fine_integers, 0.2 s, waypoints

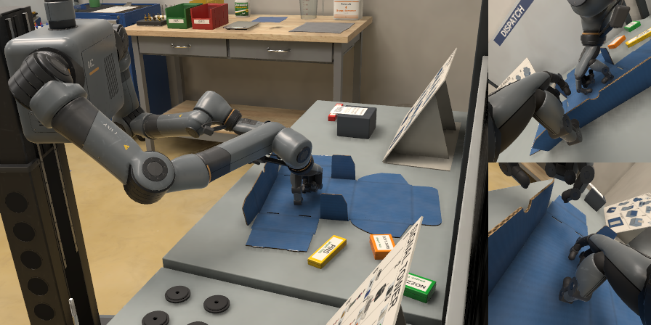R 610 36 801, 1 2 -100, 36 93 2, 22, tips 17 20 107, 26 73 109, 6 44 75, -13 40 67. L 516 124 876, 35 -6 -93, -92 14 -36, 34, tips 17 -12 111, 27 -81 113, 6 -44 75, -13 -40 66. Base. Camera 616 -1233 1477, -12 91 -41, 99 10 -5
61041,3629,80135,5694,30804,313,2216,1721,1968,10671,2634,7272,10855,560,4398,7490,-1311,4035,6674,51561,12449,87555,-18726,21821,-4069,3386,1732,-1218,11148,2700,-8092,11282,560,-4418,7520,-1311,-4019,6638,0,0,0

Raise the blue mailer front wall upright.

61030,3349,78816,5676,30847,208,1976,1636,2137,10778,2646,7106,10977,560,4401,7534,-1315,4035,6685,51732,12444,87402,-18744,21842,-4045,3452,1720,-1214,11139,2713,-8096,11277,560,-4420,7529,-1309,-4012,6607,14,0,-3
